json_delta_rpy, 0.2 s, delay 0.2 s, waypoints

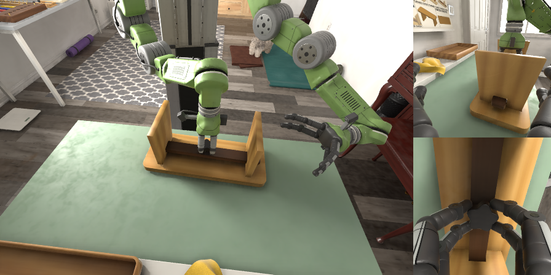R 443 -25 79, 0 0 -100, -97 25 0, 24, tips 19 -21 146, 18 19 145, -18 19 145, -18 -21 146. L 555 213 170, 0 -100 0, -100 0 0, 126, tips 18 91 135, 18 -91 136, -18 -91 136, -18 91 136. Base. Camera 839 -133 572, -65 17 -74, 21 98 4

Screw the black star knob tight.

{"right": {"position": {"x": -0.5, "y": 0.2, "z": 1.2}, "rotation": {"roll": -0.1, "pitch": 0.0, "yaw": -47.1}, "grip": 0.07, "thumb": {"thumb_x": -0.7, "thumb_y": 11.5, "thumb_z": -3.9}, "index": {"index_x": 0.0, "index_y": -13.7, "index_z": -5.3}, "middle": {"middle_x": 0.0, "middle_y": -14.8, "middle_z": -5.8}, "ring": {"ring_x": 0.0, "ring_y": 19.6, "ring_z": -7.8}}, "left": {"position": {"x": -1.0, "y": -0.5, "z": 0.6}, "rotation": {"roll": 0.3, "pitch": -0.2, "yaw": 0.1}, "thumb": {"thumb_x": 0.0, "thumb_y": -0.6, "thumb_z": 0.9}, "index": {"index_x": 0.0, "index_y": 0.7, "index_z": 0.6}, "middle": {"middle_x": 0.0, "middle_y": 0.6, "middle_z": 0.6}, "ring": {"ring_x": 0.0, "ring_y": -0.6, "ring_z": 0.6}}, "base": {"forward": -0.2, "left": -0.1, "turn_left": 0.0}}
